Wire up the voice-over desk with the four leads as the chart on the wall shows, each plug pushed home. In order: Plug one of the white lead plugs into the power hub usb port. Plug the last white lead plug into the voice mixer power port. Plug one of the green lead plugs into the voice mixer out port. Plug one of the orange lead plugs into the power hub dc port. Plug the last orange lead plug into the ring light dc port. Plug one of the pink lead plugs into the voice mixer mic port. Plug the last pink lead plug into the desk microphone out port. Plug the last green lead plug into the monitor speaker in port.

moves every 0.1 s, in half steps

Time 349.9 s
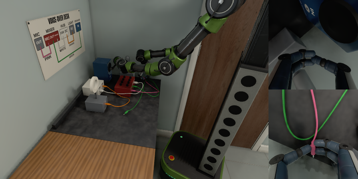C533 R526670558491600499413491452006t500487628i512510630m488511630e597588533 L471639559493558581437435541000t500504628i512497630m488498629e552590457

hold
R502488499
hold
hold
hold
hold
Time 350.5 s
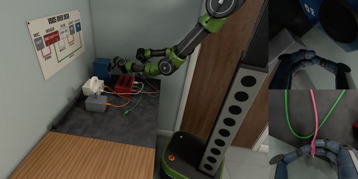C533 R526667558491600499413491452006t500487628i512510630m488511630e598588533 L471638559493558581437435541000t500504628i512497630m488498629e552590457

R498496499500488500500
R493494498501474498500
R489492497503462497500
R487492498503456497500
R487492498504456499500
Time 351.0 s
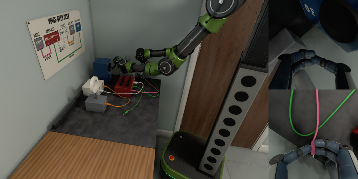C533 R524667558493600498424493436006t500487628i512510630m488511630e597588532 L471639559493558581437435541000t500504628i512497630m488498629e552590457

R487492498504456499500
R489492497504454499500
R489492497504454499500
R489492497504454499500
R487492498504456499500
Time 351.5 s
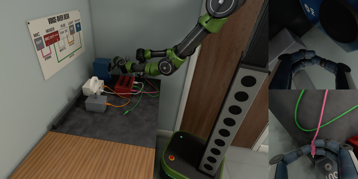C533 R521665557494600498446495416005t500487628i512510630m488510630e598589530 L471639559493558581437435541000t500504628i512497630m488498629e552590457

R487490498504456499500
R489490499506454498500
R489492499506454498500
R487492499504454499500
R487492498504456499500
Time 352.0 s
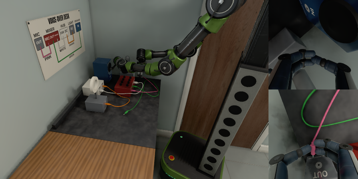C533 R518664557496600500474499403005t500487628i512510630m488510630e600590529 L471638559493558581437435541000t500504628i512497630m488498629e552590457

R489492497504458499500
R493494498504468499500
hold
hold
hold
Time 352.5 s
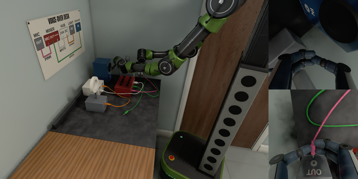C533 R517663557497600501491500400005t500487628i512510630m488510630e602591528 L471638559493558581437435541000t500504628i512497630m488498629e552590457

hold
hold
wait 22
R492494500 L502506506
R484492501 L501514512
R477492500 L501520518500502500500
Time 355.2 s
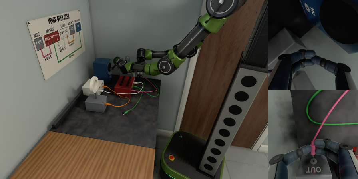C533 R515663557496600501491500400005t500487628i512510630m488510630e601590528 L471640560493558581437435541000t500504628i512497630m488498629e551590458

R479496500 L500524521
R484498501 L500524521
R488500501 L502522520500502500500
R492502502 L502514514
R492502502 L502508508
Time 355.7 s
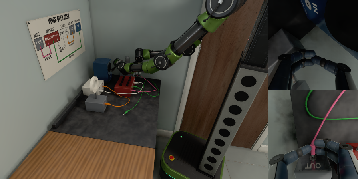C533 R512663557497600501491500400005t500487628i512510630m488510630e597588529 L470644564494558581437435542000t500504628i512497630m488498629e547585463

R492500502 L503508503
R492498502 L502510501
L502508499
R496498501499500502500
hold
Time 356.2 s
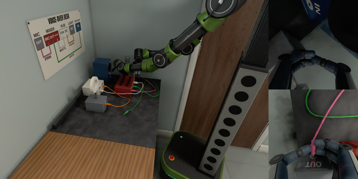C533 R511663558496600501491500400005t500488628i512509630m488510630e595586529 L470646564494558581437435542000t500504628i512497630m488498629e545583464

Rt500503499
Rt500501500i500499499m500498499
L504496499
Rt500501500
hold
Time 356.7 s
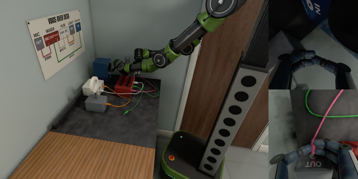C533 R511663558496600500491500400004t500488628i512509630m488510630e595587529 L470646564494558581437435542000t500504628i512497630m488498629e545583464

hold
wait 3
R500496500 L502500499
R500494500 L502504499
L502504499
R500494500 L504506499
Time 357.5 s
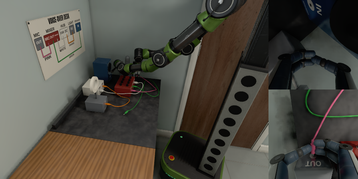C533 R511663558496600500491500400004t500488628i512509630m488510630e595587529 L470647564494558581437435542000t500504628i512497630m488498629e544582465

R498494501 L504504499
Rt500502499 L504504499
R496496501t500503499i500498499m500497499
R494498502i500497499 L504504499i500501500
R494498502
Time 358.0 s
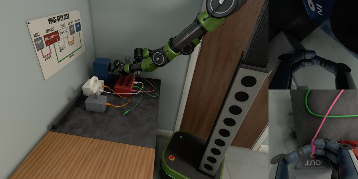C533 R510662558496600500491500400003t500489628i512509630m488510630e595586529 L470647564494558581437435542000t500504628i512498630m488498629e543581466

Rt500503499m500496498
Ri500496499
Lt500499500
Rt500503498i500496498m500495498
hold
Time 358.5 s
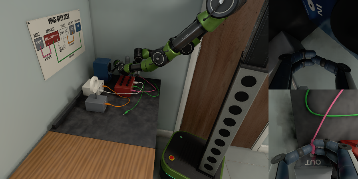C533 R510662558496600500491500400002t500490628i512509631m488510631e594586529 L470647564494559581437435542000t500504629i512498630m488498629e543581466

Li500499500
Rt500503499
hold
Ri500495497m500495497
R502498499t500504498 Li500501500
Rt500502499i500497498m500497498 Li500501500
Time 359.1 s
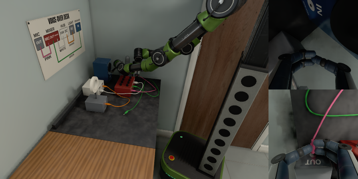C533 R510662558496600500491500400002t500490628i512509631m488510631e594586529 L470647564494559581437435542000t500504629i512498630m488498629e543581466

Rt500501500i500499500m500499500 Li500501500
Rt500499500i500502500m500502500 Li500499500
Rt500497500i500503500m500503500
Rt500496500i500504500m500504500 L505504496
Rt500492501i500509500m500508500
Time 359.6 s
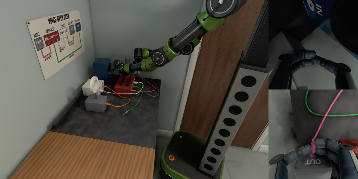C533 R510662558496600500491500400008t500487628i512512631m488513631e594586529 L470647565494559581437435542000t500504629i512498630m488498629e543581466

Rm500507500
Rt500495501
Rt500497501
hold
R504500501501504502500
R506504500502512506500
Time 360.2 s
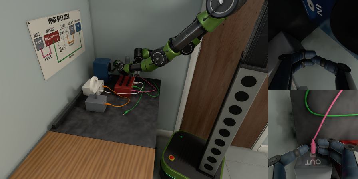C533 R510662558495600500490500401022t500480629i512519631m488519631e594586529 L470647565494559581437435542000t500504629i512498630m488498629e543581466

R508506500500514508500
R508510500500512508500
R508508500
R504506501
R502502501
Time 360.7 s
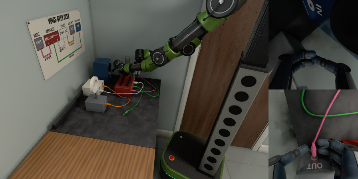C533 R511664558491600501484500401022t500480629i512519631m488519631e597588529 L470647565494559581437435542000t500504629i512498630m488498629e543581466

hold
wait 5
R500500500501502504500
R500500500502504508500t500504500i500495500m500495500
Rt500505500
Rt500505500i500495500m500494500
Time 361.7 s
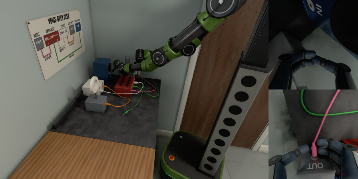C533 R511664558489599502482500402016t500483629i512516631m488516631e598588529 L470647565494559581437435542000t500504629i512498630m488498629e543581466

Rt500505500i500495500m500494500
Rt500505500i500495500m500494500
Rt500505500i500495499m500500499
Rt500499500i500494500
hold
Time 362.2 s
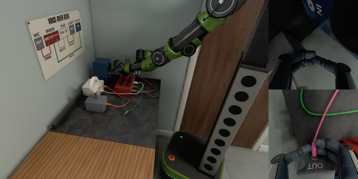C533 R511664558488599502482500402008t500487630i512510631m488514631e598589528 L470647565494558581437435542000t500504629i512498630m488498629e543581466

Ri500494499
Ri500496499
Rt500504498i500498498m500498499
Rt500507497i500497498m500497499
Rt500508495i500495496m500496498
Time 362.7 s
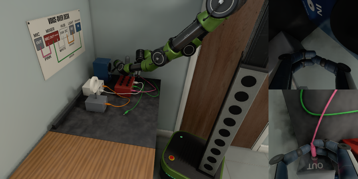C533 R511664558488599502482500402007t500486630i512508631m488513630e598589528 L470647565494559581437435542000t500504629i512498630m488498629e543581466

Rt500507496
hold
hold
R499496498499500490500m500496499 L505510496
R498492499496500480500t500509494i500492495m500494497 L505514496t500497498i500501499
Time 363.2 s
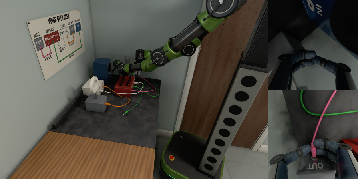C533 R511664558490599502482500402006t500487629i512508631m488512630e598588529 L470648565494559581437435542000t500504629i512498629m488498629e543581466

R492492500496500480500t500513492i500489494m500491496 L505518494t500495497i500502499m500502499
R488494501 L505520494i500502499m500503499e481482514
R482496503
R480496504 Lt500497498i500500501m500502499
R480498504 L507518496t500498499i500498501m500500499
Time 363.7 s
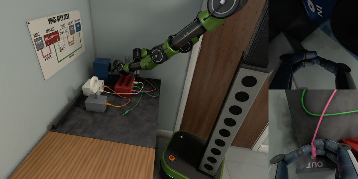C533 R510663558498600500482500402004t500488628i512508631m488511630e590583530 L470648565494559580437435543000t500504629i512500629m488498629e540578468

Lt500498499m500499500
R486498502 Lm500501500
Lt500496497i500499500m500502499
hold
Lt500496498
Lt500495498i500500499m500502499
Lt500495497
Lt500496497i500499500
Lt500496498
Lt500495497i500501500
Lm500503499
Lm500502499
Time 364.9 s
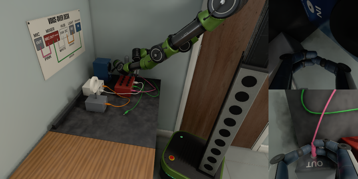C533 R509663558497600500482500402004t500488628i512508631m488511630e588582530 L469648565494560580436436543000t500504628i512501628m488498629e539577469

Lt500496498i500499500
Lt500497499i500498501m500501500
hold
hold
Lt500498499i500497501m500499500
hold
hold
Lt500496498i500499501m500502499
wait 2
Lt500498499i500497501m500500499
Lm500499500
Lm500500499
Lt500496497i500499500m500502499
hold
Lt500495497m500503499
Lt500495497i500500499
Li500499500
L514520492t500495498
L516522491
L519524493t500496498m500502499
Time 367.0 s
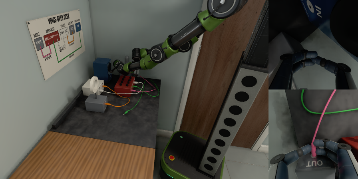C533 R509663558498600500482500402004t500488628i512508631m488511630e588582530 L470648565494560580437436543000t500504629i512501628m488498629e539577469

R490500501 L521526492t500497499i500498502m500501500
R488500501 L521526492t500498499i500497502m500501500
R486500502 L521526492t500498499m500499500
R484500503 Lt500499500i500495502m500499500
R482498503
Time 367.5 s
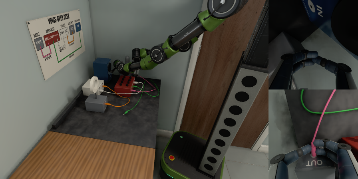C533 R509664558498600500482500402004t500488628i512508631m488511630e588581530 L470648565494560580437436543000t500505629i512502628m488497630e540578468

R482498503 Lt500497499i500496502m500501500
Li500495501
Lt500498499i500495502m500500499
Lt500499500i500494502m500499500
hold
Lt500497498i500495501m500501499
hold
Lt500496498i500496501
Lt500494497i500497501m500502499
Lm500503499
Lm500502499
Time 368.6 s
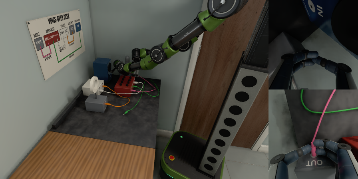C533 R509664558498600500482500402004t500488628i512508631m488511630e587581530 L470648565494560580437436544000t500506629i512503628m488497630e540578468

Lt500496499i500495502m500501500
Lt500497499m500499500
Lt500498499
Lt500498499i500494502m500499500
R488496501t500510494i500490495m500493497 Li500495502m500501500
R492496500t500509495i500491495m500494497 L515524494t500496498i500495501
R496496501t500508496i500492496m500495498 L513524494t500497499
R500498500t500507496i500493496 L511522495i500494502m500500499
Rm500496498 Li500495502m500500499
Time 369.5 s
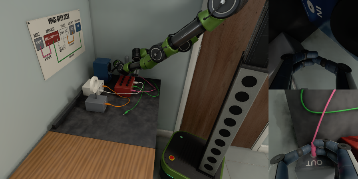C533 R509663558497600501482500402005t500488629i512508631m488511630e588581530 L470648565494560580437436544000t500505629i512502628m488497630e539577469

R504502501t500507496
Rt500507497 L514522492m500501500
Rt500506497i500494496
Rt500505497i500496497m500498498 L516516491
Rt500499499i500503498m500502499 L518508491
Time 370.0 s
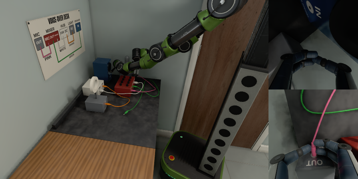C533 R509663558497600500482500402006t500487629i512509631m488512630e589582530 L469648565494561579436437544000t500505629i512502628m488497630e539576470

Rt500493500i500509499m500507500 L518496491t500498499
Rt500492501i500510500m500507501 L518484491m500501500
Rt500492501i500510500m500507501 L516478491m500499500
Rt500496500i500505500m500503500 Lm500500499
Rt500499500m500501500
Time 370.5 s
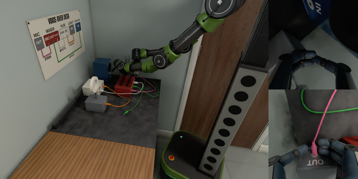C533 R509663558497600500482500402024t500479629i512520631m488520631e590583530 L471646564494559580437435543000t500505629i512498630m488497630e545584464

Lt500498499m500501500
Lm500502500
hold
Lm500501499
Lt500499499
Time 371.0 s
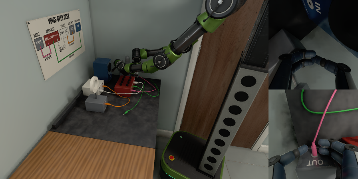C533 R509663558497600500482500402024t500479629i512520631m488520631e590583530 L471646564494558581437435542000t500504629i512498630m488497630e546585464

hold
Lm500501500
Lt500498499
hold
hold
Lt500499499
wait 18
R504488499 L504486486
R506474498 L506472471
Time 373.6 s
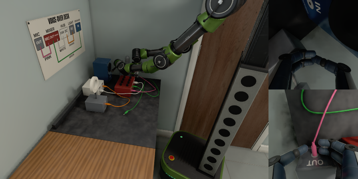C533 R509663558497600500482500402024t500479629i512520631m488520631e590583530 L471646564494558581437435542000t500504629i512498630m488497630e546585463

R508454498 L504458443
R513438496 L499450417502498501500
R525426485501490498500 L491446388507496502500
R539422470502480493500 L485446369509496504500
R558424448502468491500 L483446355511494503500
